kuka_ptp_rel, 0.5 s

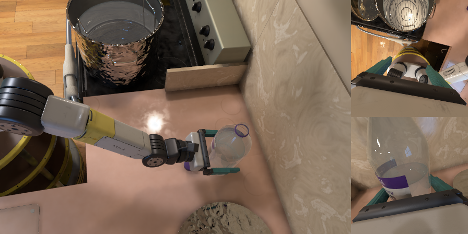R joints 14 50 -4 81 -23 -29 12, 923 -353 88, 96 -7 -26, -7 -100 0, 110. L joints -7 -7 21 76 -6 114 26, 347 79 462, 0 0 -100, 0 -100 0, 110. Camera 607 -600 883, 18 44 -88, 98 -19 10

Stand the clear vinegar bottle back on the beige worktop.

R: PTP_REL {A1 -0.10, A2 -1.82, A3 0.01, A4 1.78, A5 0.00, A6 0.09, A7 -0.09}
